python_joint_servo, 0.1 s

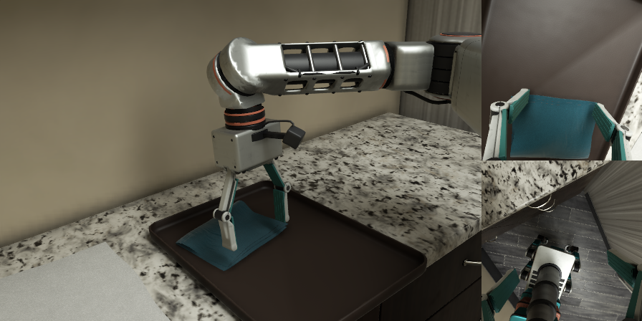R joints 124 7 -98 95 -89 102 -158, 418 29 1159, 0 0 -100, 51 -86 0, 144. L joints 86 -2 88 110 48 117 84, 324 616 968, -7 -7 -100, -78 63 2, 110. Torso joints 321. Camera -339 528 1376, 91 15 -39, 14 -99 -5
right.servo_j([2.159, 0.125, -1.704, 1.661, -1.551, 1.782, -2.764])
right.gripper.move(0.144)
left.servo_j([1.509, -0.043, 1.539, 1.923, 0.846, 2.042, 1.464])
left.gripper.move(0.110)
torso.move(0.321)

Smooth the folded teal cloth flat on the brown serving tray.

left.servo_j([1.514, -0.053, 1.539, 1.917, 0.856, 2.027, 1.428])
left.gripper.move(0.106)
